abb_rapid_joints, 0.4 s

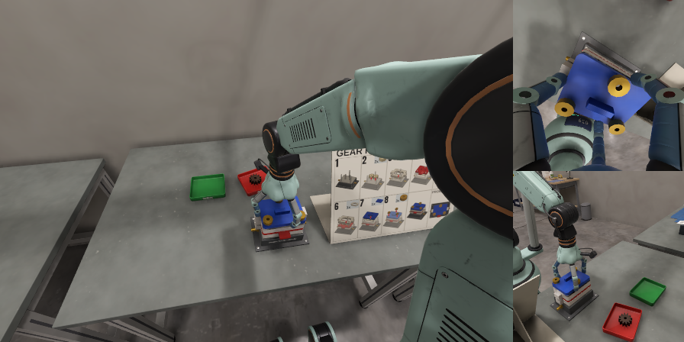R joints -6 4 115 -2 51 104, 376 35 118, -3 -1 -100, -12 -99 2, 103, tips 0 -59 147, 52 30 147, -51 30 147. Torso joints 187. Base. Camera 56 188 619, 69 -19 -70, -27 -96 0
MoveAbsJ [-5.7,4.4,115.2,-2.2,51.4,103.7], vmax, fine, tool0;
g_MoveTo 102.7;
Set_thumb [0.0,-59.1,146.9];
Set_index [51.6,30.2,146.9];
Set_middle [-51.1,29.8,146.8];
Set_torso [187.1];
Set_base [0.0,0.0,0.0];

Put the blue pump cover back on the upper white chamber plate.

MoveAbsJ [-5.8,5.1,115.8,-2.3,50.2,103.8], vmax, fine, tool0;
g_MoveTo 87.5;
Set_thumb [0.0,-53.4,147.1];
Set_index [34.3,25.1,146.8];
Set_middle [-33.4,24.8,145.9];
